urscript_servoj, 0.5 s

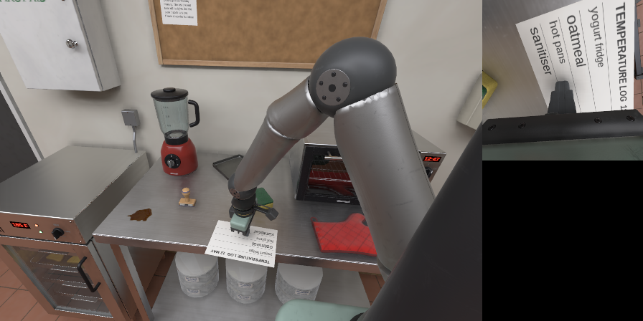R joints -58 26 -8 124 -14 26 -12, 337 309 14, 17 -5 -98, -95 25 -18, 0. Torso joints 551. Base. Camera -162 269 579, 86 10 -51, 12 -99 1
servoj([-1.0049, 0.4537, -0.1313, 2.1706, -0.2405, 0.4584, -0.2159])
rq_move(255)
set_torso([0.551])
set_base([0.000, 0.000, 0.0000])

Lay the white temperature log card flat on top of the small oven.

servoj([-1.0489, 0.4762, -0.1238, 2.1406, -0.2350, 0.4726, -0.1713])
